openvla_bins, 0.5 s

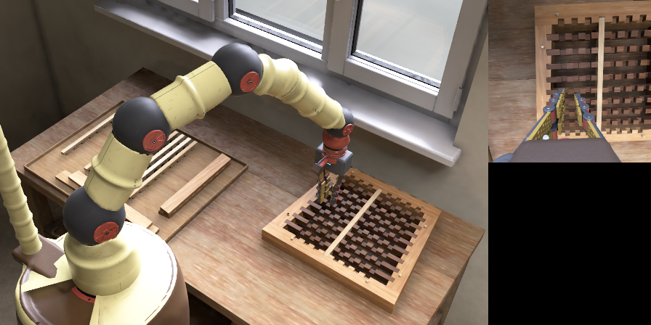R 243 98 1774, 0 73 68, 80 41 -45, 20. Base. Camera 1388, 0 -73 -68

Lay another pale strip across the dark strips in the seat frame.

48 102 152 128 128 128 39 128 128 128
